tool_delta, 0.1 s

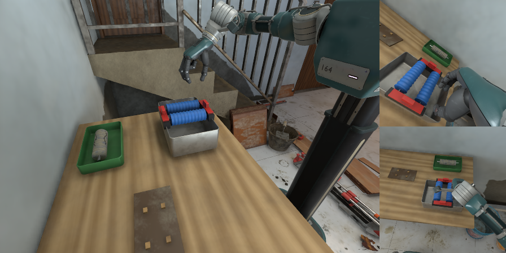R 19 232 642, 0 100 -5, -95 -2 -32, 38, tips 15 20 124, 23 73 126, 6 74 125, -10 40 66, -22 39 60. Camera 432, -1 57 82, 100 1 0

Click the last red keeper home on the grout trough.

R459517493500500500509t500495500i500505500m500505500r500500500l500500500
